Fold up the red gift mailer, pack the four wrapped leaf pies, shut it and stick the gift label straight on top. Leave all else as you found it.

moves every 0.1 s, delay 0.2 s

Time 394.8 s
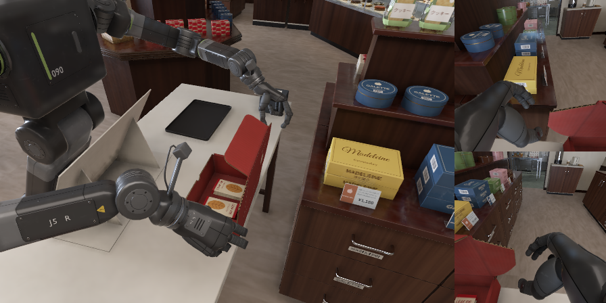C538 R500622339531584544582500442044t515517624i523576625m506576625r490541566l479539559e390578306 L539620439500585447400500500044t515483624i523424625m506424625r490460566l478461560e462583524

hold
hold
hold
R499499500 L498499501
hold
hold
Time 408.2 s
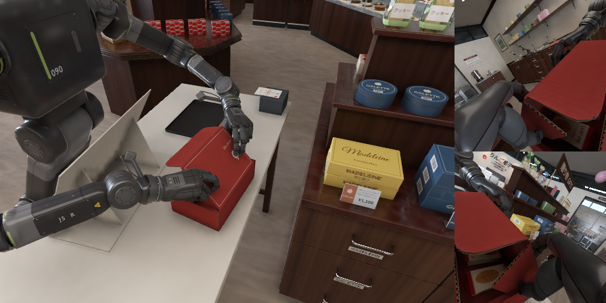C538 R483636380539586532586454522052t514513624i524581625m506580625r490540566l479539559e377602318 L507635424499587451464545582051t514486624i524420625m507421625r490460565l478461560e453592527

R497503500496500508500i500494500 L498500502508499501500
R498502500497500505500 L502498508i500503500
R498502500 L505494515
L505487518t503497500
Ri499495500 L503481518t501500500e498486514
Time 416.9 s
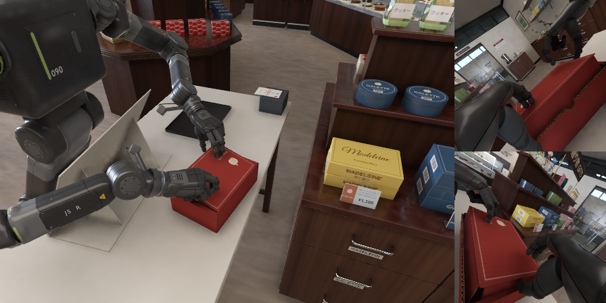C538 R482637380529592527590464524051t515514625i523579625m506580625r490540566l479539559e381600317 L489640426524591467444541571078t510516621i524423625m506422625r491460563l479461557e447591535

L500508502502506503500
L500508502502506502500
L500505501
hold
hold
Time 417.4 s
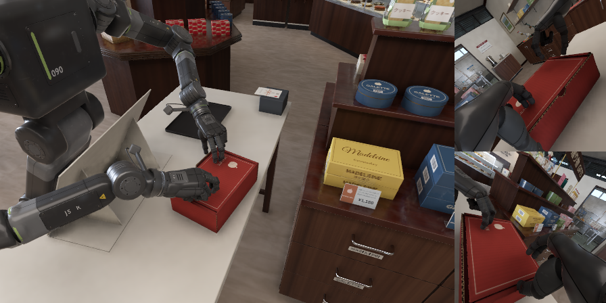C538 R482637380529592527590464524051t515514625i523579625m506580625r490540566l479539559e381600317 L489644427516593468451536580078t510516621i524423625m506422625r491460563l479461557e452585535

R498492497t500505499i500495500m500495500 L497489501t505486503i500505500m501505500r500500503l500500503
R497485494 L496475504501500501500t505481503
R495481492t500505500i500495500m500495500 L502467513t504483502m500505500
R494483493499499501500t500504500i500495500m500495500e500485489 L508471522501501499500t502487500
R496487495496494503500t500504500i500495500m500495500e508478486 L513481526504503494500t501488500m500501500
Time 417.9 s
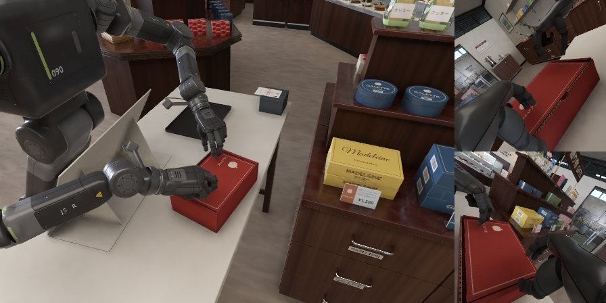C538 R482633378529592527590464524042t515518624i523575625m506575625r490540566l479539559e381598315 L489638429515594469451535580058t514500624i524428625m507426625r491460566l479461560e453582537

R498492496492489505500t499504500i500495500m500495500 L515491525507506489500t500487500
R500495495490486506500t499504500i500495500m500495500 L515497524508507486500t500487500
R500496494490485506500t500504500i500495500m500495500 L515497524509508485500t500496500i499503500m500503500r499500499l500500499
R500496494490486507500t500504500i500495500m500495500 L514497524509508486500t500499500i499500500m500500501r499500500l500500499
R499495495490486507500t500504500i500495500m500495500 L514497525509508486500t500499500i499500500m500501500l501500500
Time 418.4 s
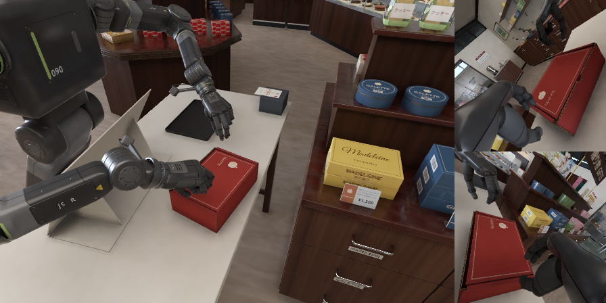C538 R480629375518596520587475542028t515524624i523567625m506567625r490540566l479539559e386588309 L497631442529593476464534587038t515481624i524428625m506428625r491460566l479461560e452569544

R499495496490486507500t500505500i500495500m500495500 L513498526509507487500t501490499i500503500m500503499r500500499l500500499
R499495496491486506500t500505500i500495500m500495500 L514499528510508486500t500498500i501499500m500499500r500499500l500500501
R499496498494491504500t500505500i500495500m500495500 L514500527510508487500t499500500
Rt500505500i500495500m500495500 L514499527511508487500t499502500r500500501l500500501
Rt500505500i500494500m500495500 L514499528511508487500m500499500
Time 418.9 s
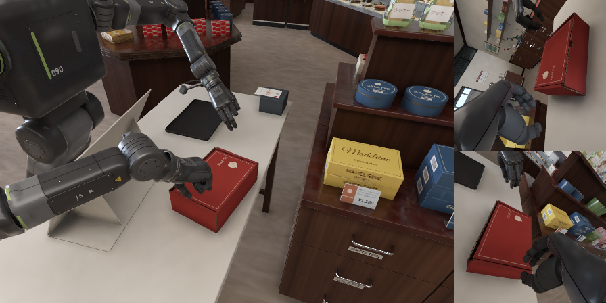C538 R479627372503600506575493566013t515531624i524559626m506559625r490540566l479539559e396579308 L506631457549586486485525596032t515477624i524430625m506430625r490460566l478461559e449561549

Rt500505500i500494500m500495500 L513499528510508487500
Rt500505500m500495500 L512498529511509487500
Rt500505500 L512498529511509487500
Rt500505500 L512497528511508488500
Rt500503499i500498499m500498499 L511498528511508488500
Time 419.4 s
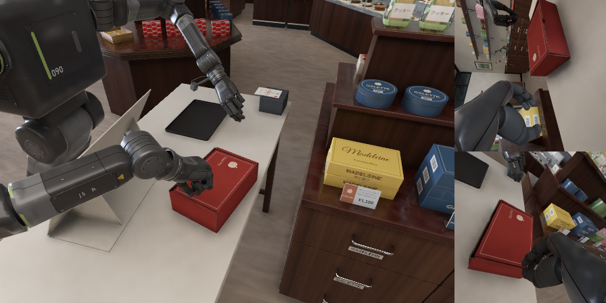C538 R479627372502600505575495566000t515538625i524551626m506551625r490540566l479539559e397579309 L514630472567574492505507600035t515478624i524428625m506428625r490460567l478461560e446554552

Rt501509497i499495498m500496498r500500499l500500499 L511498529511509488500
Rt501516494i498492497m499492496r500500497l500500497 L509500530512509488500
Rt502521491i497490496m499490495 L509499530512509488500
Rm499491495r500500497l501500497 L508499530512509489500e492497505
Rt502517492i497491496m499492495r500500497 L508498529512509490500e491499504
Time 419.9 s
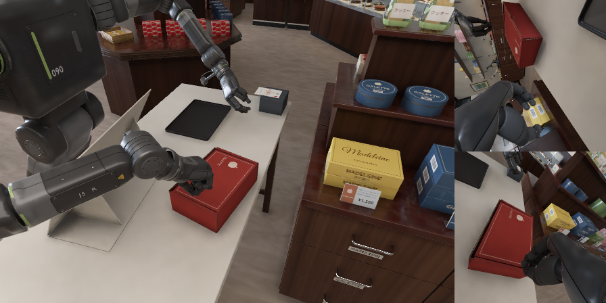C538 R479627372502600505575495566000t515543624i524550625m506549625r490540564l479539557e397579309 L521629488581558493520484597035t515478624i524428625m506428625r490460567l478461560e443548554

Rt502516493m498493496l500500498 L507499528512509490500e490502505
Rt502518492m498492495r500500497l500500498 L506499529512510489500e489504505
Rl500500498e500501501 L505500530512510489500e488506506
R499499499r499501497l500501498 L505500530512510490500e489505504
Rl500501498 L505500531513510491500e492503503
